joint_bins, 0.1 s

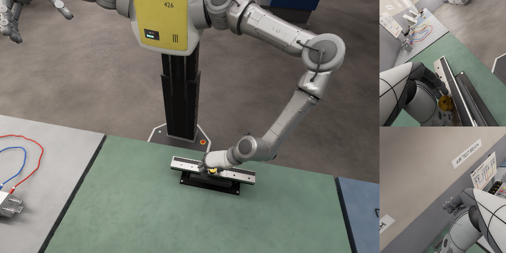R joints 103 68 -53 121 -109 92 -31, 561 -100 1511, 58 62 -53, 65 -74 -17, 104, tips 9 -10 133, 25 112 135, 7 113 135, -11 113 131. L joints 67 76 -113 95 -24 30 74, 511 329 961, -1 1 -100, -15 99 1, 33, tips 14 -26 134, 25 -75 136, 7 -75 135, -12 -76 132. Torso joints 891. Camera 911 333 1727, -60 -16 -79, -27 96 2

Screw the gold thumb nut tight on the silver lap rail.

128 128 128 128 128 128 128 255 128 128 128 128 128 128 128 128 128 128 128 128 127 132 123 145 135 89 152 82 128 128 128 128 128 128 128 128 128 128 128 128 128
